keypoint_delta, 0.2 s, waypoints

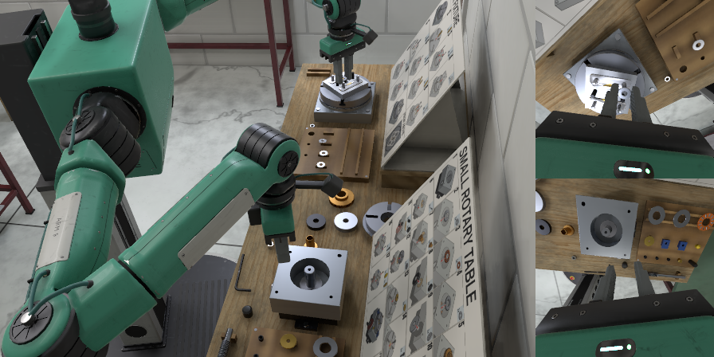R -59 702 601, 0 100 0, 7 0 -100, 30. L 108 784 1240, 0 100 0, -85 0 -53, 19. Base. Camera 906, -8 67 74, 99 12 0

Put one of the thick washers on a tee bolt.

R500501499501499505502499496 L502505500517500510484500489 B500500500
